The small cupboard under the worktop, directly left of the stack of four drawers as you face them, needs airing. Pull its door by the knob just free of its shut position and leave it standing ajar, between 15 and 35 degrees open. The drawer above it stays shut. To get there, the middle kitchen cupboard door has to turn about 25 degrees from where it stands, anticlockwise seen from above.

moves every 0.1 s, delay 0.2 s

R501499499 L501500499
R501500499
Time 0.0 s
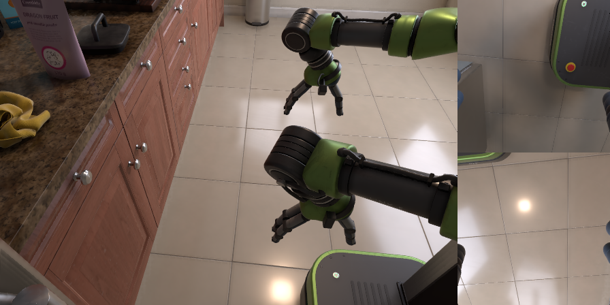C546 R560633419500600500401500511126t500425646i512574647m488574647e611552376 L542639325500600500599500489126t500575645i512426647m488426647e586550276

R501503499e500504500 L501503499e500504500
R501508499e500508500 L501507500e500508500
R500512500e500514500 L501513500e500514500
R500517500e500518500 L500517500e500518500
R500521500e500523500 L500522499e500523500
R501526499e500526500 L500526499e499526500
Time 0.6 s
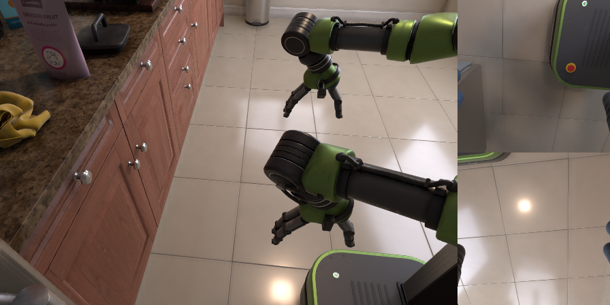C546 R560638420500600500401500511126t500425646i512574647m488574647e611556376 L542644325500600500599500489126t500575645i512426647m488426647e586554276

R501530499e499527500 L501530499e499527501
R501532499e498527501 L501533499e498527502
R501531500e498527501 L501532500e498526502
R501529500e499527501 L500529500e499527501
R501527499e500527500 L500527500e500527500
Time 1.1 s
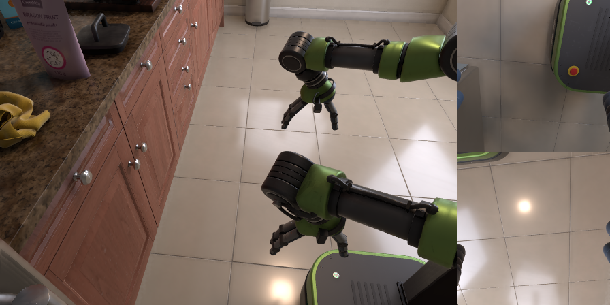C546 R560650419500600500401500511126t500425646i512574647m488574647e610567376 L543656325500600500599500489126t500575645i512426647m488426647e586565277

R500526499e500527500 L500526499e500527500
R501526499e500527500 L501526499e500527500
R501526499e500527500 L501526499e500527500
R501527500e500527500 L501527500e500527500
R500526500e500527500 L501526500e500527500
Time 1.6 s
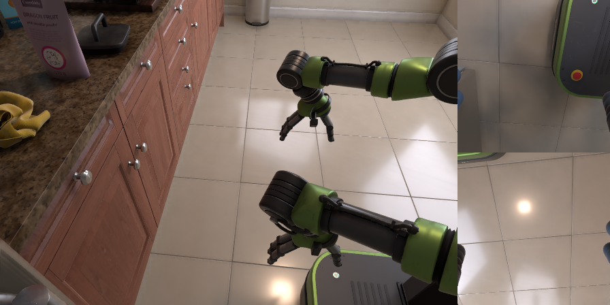C546 R560661419500600500401500511126t500425646i512574647m488574647e610578376 L542667325500600500599500489126t500575645i512426647m488426647e586576277

R500527500e499527500 L500527500e500527500
R500526499e500527500 L500526499e500527500
R501525499e500527500 L500526499e500527500
R501526499e500527500 L501526499e500527500
R501526499e500527500 L501526499e500527500
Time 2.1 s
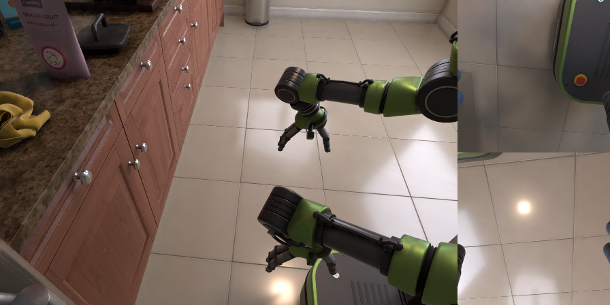C546 R560674419500600500401500511126t500425646i512574647m488574647e610589376 L542679325500600500599500489126t500575645i512426647m488426647e586587277

R501526500e500527500 L501526500e500527500
R500526500e500527500 L500527500e500527500
R500527500e500527500 L500528500e499527500
R500526499e500527500 L500527499e500527500
R501526499e500527500 L501526499e500527500
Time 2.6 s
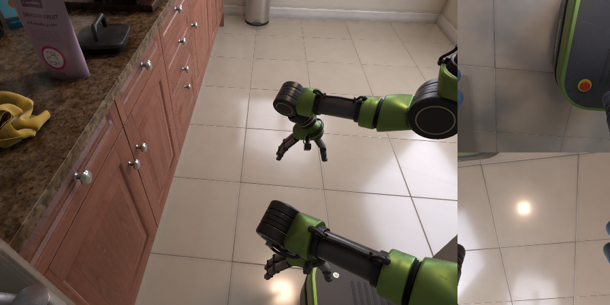C546 R560684420500600500401500511126t500425646i512574647m488574647e610601376 L542690325500600500599500489126t500575645i512426647m488426647e586599277

R501526499e500527500 L501526499e500527500
R501527500e500527500 L501526500e500527500
R501526500e500527500 L500526500e500527500
R500526500e500527500 L500527500e500527500
R500526499e500527500 L500527500e500527500
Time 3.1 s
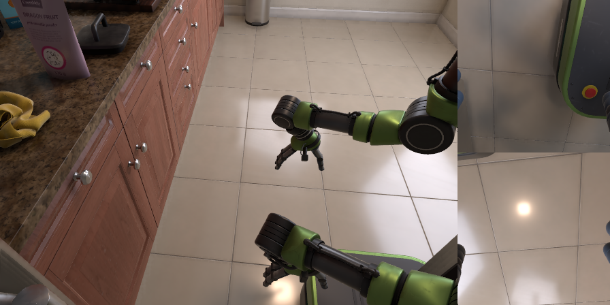C546 R560696420500600500401500511126t500425646i512574647m488574647e610612376 L542702325500600500599500489126t500575645i512426647m488426647e586610277

R500526499e500527500 L501527499e500527500
R501526499e500527500 L501526500e500527500
R501526500e500527500 L501526499e500527500
R501526500e500527500 L500526500e500527500
R500524500e500527500 L500524499e501527499
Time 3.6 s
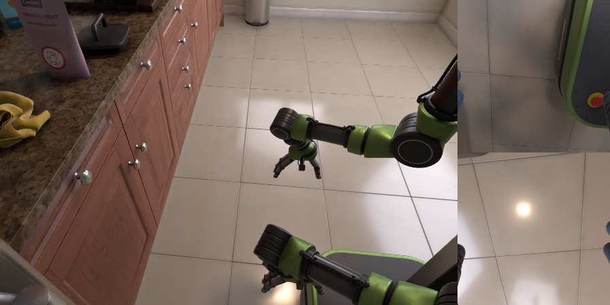C546 R560706419500600500401500511126t500425646i512574647m488574647e610624376 L543712325500600500599500489126t500575645i512426647m488426647e586622277

R500521500e501527499 L500521500e502527498
R500517499e501523499 L501517499e502524498
R501512499e501516499 L501512500e501517499
hold
hold
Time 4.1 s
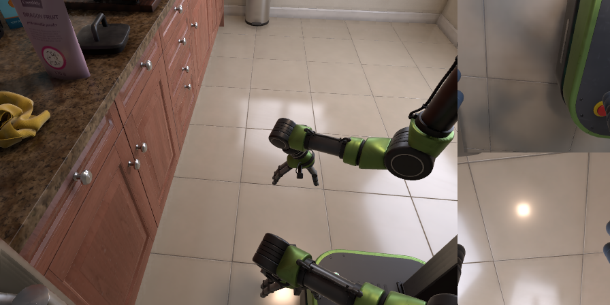C546 R560715419500600500401500511126t500425646i512574647m488574647e611634376 L542721325500600500599500489126t500575645i512426647m488426647e586632276

hold
R490495499501500504500t500501500i500499500m500499500 L500501499
R479488499501500509500t500510500i500490500m500490500
R464480498502500516500t500512500i500488500m500488500
R453475498502500520500t500511499i500489499m500489499
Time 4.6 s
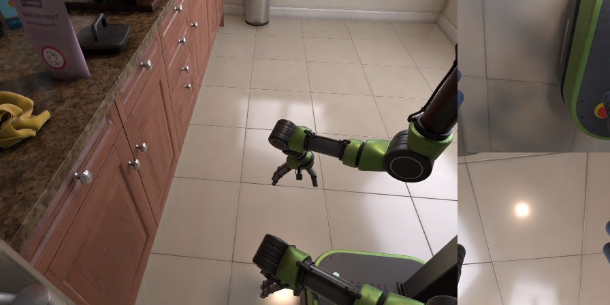C546 R557714419496600501401496511124t500428646i512570647m488570647e611635375 L542722325500600500599500489126t500575645i512426647m488426647e586633276

R446472499502500523500t500510499i500490499m500490499
R443471499502500524500t500511500i500489500m500489500
R443471499503500525500t500512500i500488500m500488500
R442472498503500525500t500512500i500488500m500488500
R442472499503500525500t500512500i500488500m500488500
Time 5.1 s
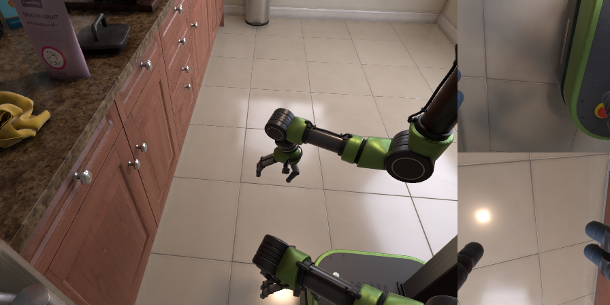C546 R532702419463593505408462510083t500449645i512549647m488549647e611635375 L542722325500600500599500489126t500575645i512426647m488426647e586633276

R441473499502500524500t500512500i500489500m500489500
R442474499502500524500t500509500i500493500m500493500
R441475499502500524500t500502500i500498500m500498500
R441476499503500525500t500508499i500494499m500494499
R440477499503500525500t500519496i500485498m500485498
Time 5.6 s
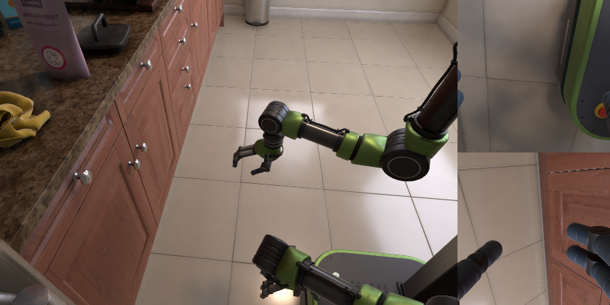C546 R509692419436577507424436509058t500462645i512538647m488538647e608634377 L542722325500600500599500489126t500575645i512426647m488426647e586633276

R440479500503500525500t500504500i500497500m500497500
R439480501503500525500t500493501i500504501m500504501
R439482501503500524500
R438484501503500524500
R438486502503499524500
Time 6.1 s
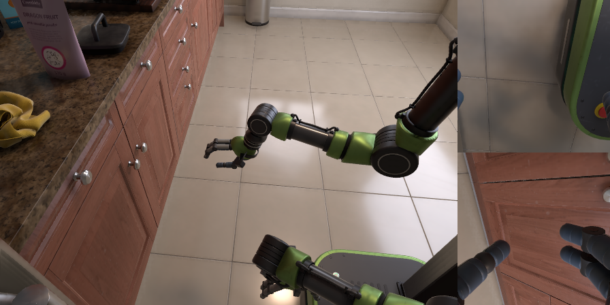C546 R480682419412547510454412505053t500464645i512535647m488535647e601634380 L542722325500600500599500489126t500575645i512426647m488426647e586633276

R439488503502500524500
R443491504502500522500
R450494503502500519500
R461497503502500515500
R471499502502500512500
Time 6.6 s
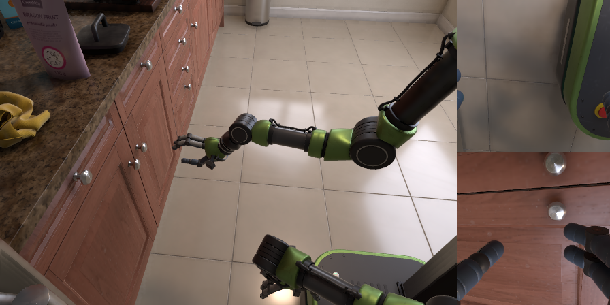C546 R457677421402519511481402502055t500463645i512536647m488536647e587630384 L542722325500600500599500489126t500575645i512426647m488426647e586633276

R483500501
hold
hold
hold
R501499500
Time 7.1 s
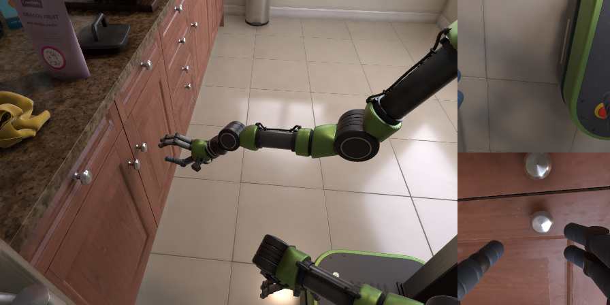C546 R449677421401508511492400501055t500463645i512536647m488536647e580628386 L542722325500600500599500489126t500575645i512426647m488426647e586633276

hold
hold
hold
R501498499
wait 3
R488498501
R475496503
R464494504
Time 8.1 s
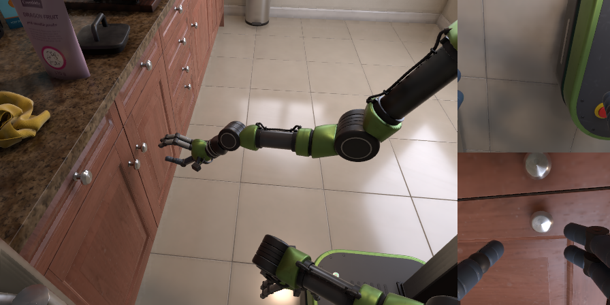C546 R449677421401509511491400501055t500463645i512536647m488536647e579627387 L542722325500600500599500489126t500575645i512426647m488426647e586633276

R463495504
R467495503
R473495502
R481496501
R487497501
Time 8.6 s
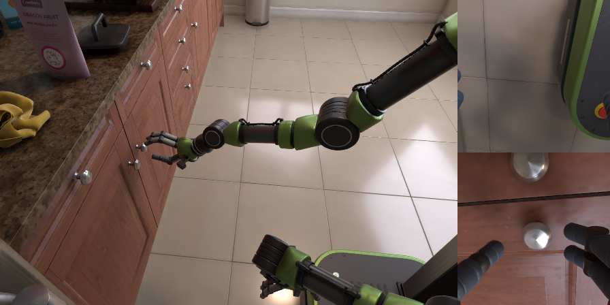C546 R435676423401508511492400501055t500463645i512536647m488536647e563618391 L542722325500600500599500489126t500575645i512426647m488426647e586633276

R493498501
hold
hold
hold
Rt500504500i500496500m500496500
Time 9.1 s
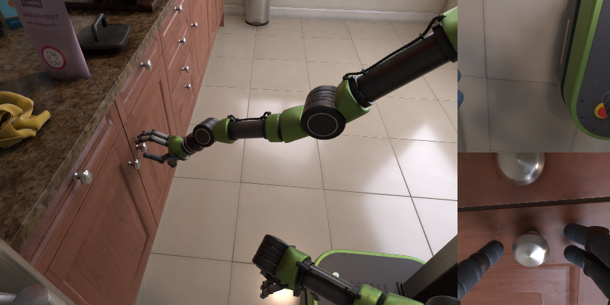C546 R431675424401508511492400501055t500463645i512536647m488536647e558614393 L542722325500600500599500489126t500575645i512426647m488426647e586633276

Rt500512500i500488500m500488500
Rt500512500i500488500m500488500
Rt500512500i500488500m500488500
Rt500503500i500499500m500499500
Rt500507497i500496498m500496498
Rt500518492i500488495m500488495
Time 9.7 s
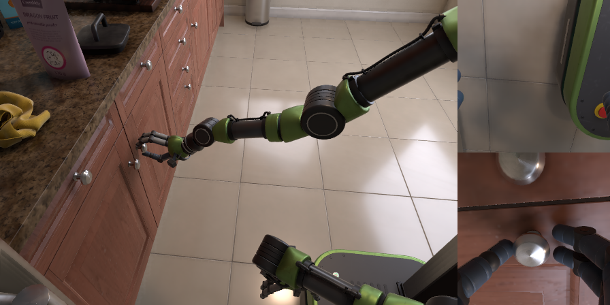C546 R431675424401509511491400501031t500474646i512523647m488523647e558614393 L542722325500600500599500489126t500575645i512426647m488426647e586633276

Rt500530486i500479492m500479492
Rt500530485i500481492m500479492
R501496499t500532484i500480492m500477491
hold
R504496499500499501500
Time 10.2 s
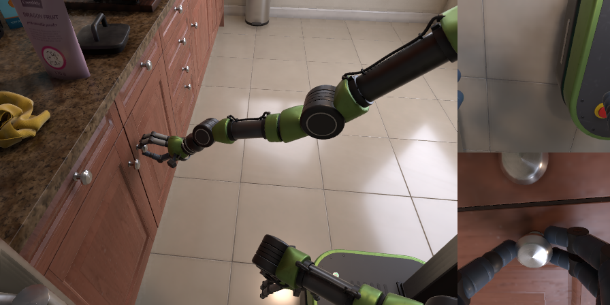C546 R431676424401509511491400501024t500477644i512518644m488519645e558614393 L542722325500600500599500489126t500575645i512426647m488426647e586633276

R509496499500498501500
R517497500500495500500
R526497500500493500500
R537497501500490500500
R548497503500488500500
R555497505500486500500
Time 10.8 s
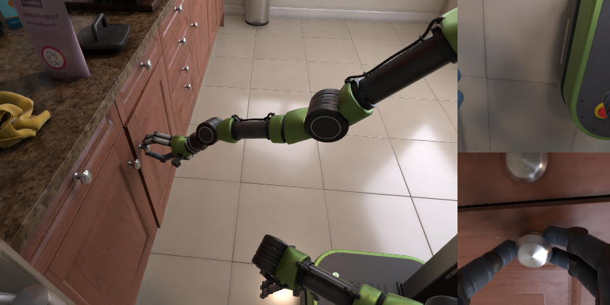C546 R437676424400508504492400500024t500477644i512517644m488519645e566620392 L542722325500600500599500489126t500575645i512426647m488426647e587633276

R557497508500485500500
R555497510500484501500
R551497511500485501500
R546497512500486501500
R541497512500488500500
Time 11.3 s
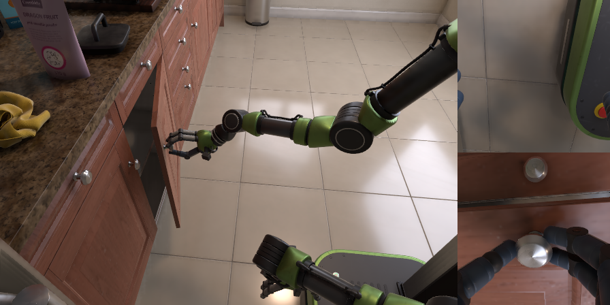C546 R457676426401509485491400499024t500477644i512517644m488519645e583628392 L543722325500600500599500489126t500575645i512426647m488426647e586633276

R533497510500490500500
R525497507500493500500
R515497504500495501500
R508497501
R503497499500499500500
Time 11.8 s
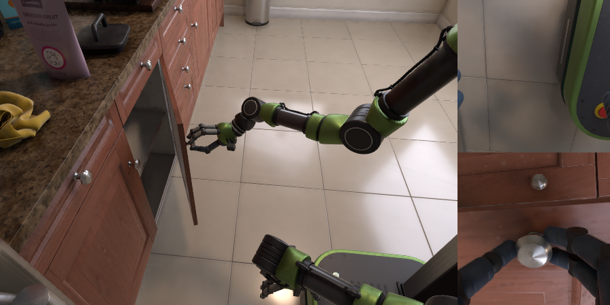C546 R471676430405508471492400497024t500477644i512517644m488519645e588629394 L542722325500600500599500489126t500575645i512426647m488426647e586633276

hold
hold
hold
R502497498t500517494i500490497m500488496
R502497499t500501500i500499500m500499500
R503497499t500499500i500501500m500501500
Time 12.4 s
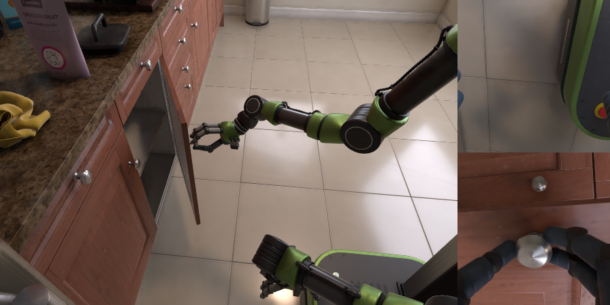C546 R473676431405508470492400497024t500477644i512517644m488519645e589629394 L542722325500600500599500489126t500575645i512426647m488426647e586633276

Rt500499500i500503500m500503500
R503499499t500499499i500504500m500504500
R504499500t500494500i500511501m500510501
R509500502t500482500i500520501m500518501
R516500504t500474500i500527501m500525501
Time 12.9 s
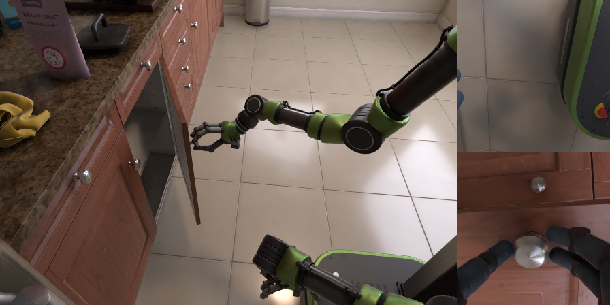C546 R473675431405508470492400497035t500471644i512522645m488524645e589629394 L542722325500600500599500489126t500575645i512426647m488426647e586633276

R529499508t500473500i500529501m500528500
R541499512t500485500m500520500
R551499515i500511500
R554499516
R549499515i500502500
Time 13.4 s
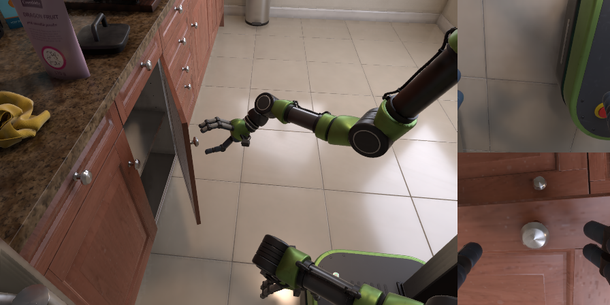C546 R486675435405508470492400497097t500442645i512556647m488557647e596631391 L542722325500600500599500489126t500575645i512426647m488426647e586633276

R541499512
R526499507
hold
hold
hold
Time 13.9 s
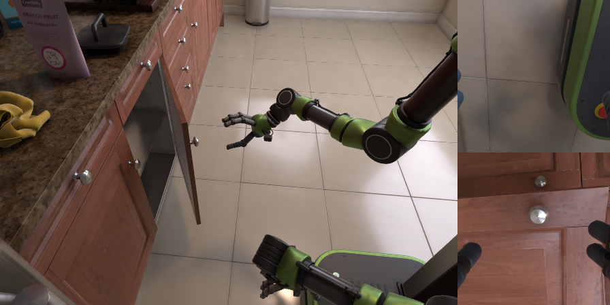C546 R501675439405508470492400497099t500442645i512558647m488558647e603633388 L542722325500600500599500489126t500575645i512426647m488426647e586633276

hold
hold
hold
hold
hold
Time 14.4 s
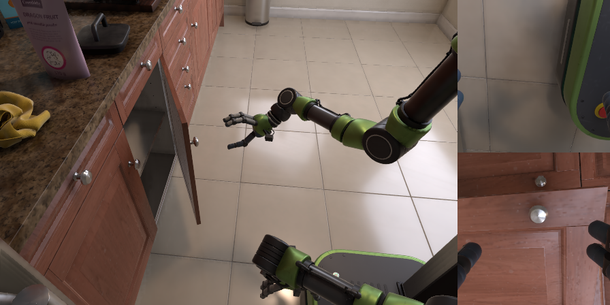C546 R501675439405508470492400497099t500442645i512558647m488558647e603633388 L542722325500600500599500489126t500575645i512426647m488426647e586633276

R501498500
hold
hold
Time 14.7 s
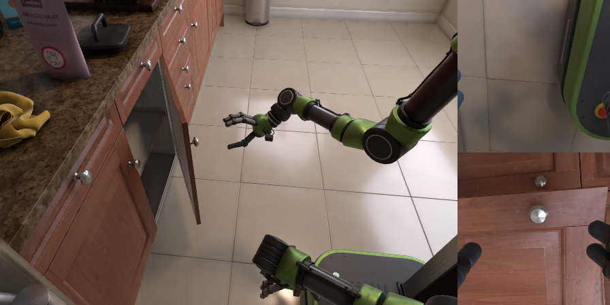C546 R501675439405508470492400497099t500442645i512558647m488558647e603633388 L542722325500600500599500489126t500575645i512426647m488426647e586633276

R501499499
done
